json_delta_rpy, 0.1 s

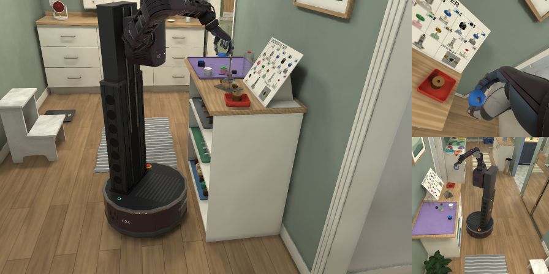R 448 -62 1127, 0 -1 -100, 98 20 0, 33, tips 13 16 104, 19 60 105, 6 64 105, -9 36 47, -18 35 43. Base. Camera 803 -1484 1463, -25 85 -46, 95 30 5

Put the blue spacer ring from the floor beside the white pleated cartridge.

{"arm": {"grip": 0.22, "thumb": {"thumb_x": 0.0, "thumb_y": 1.5, "thumb_z": -0.5}, "index": {"index_x": 0.0, "index_y": -1.0, "index_z": 0.0}, "middle": {"middle_x": -0.5, "middle_y": -1.0, "middle_z": -0.5}}, "base": {"forward": -3.3, "left": 10.8, "turn_left": 3.4}}
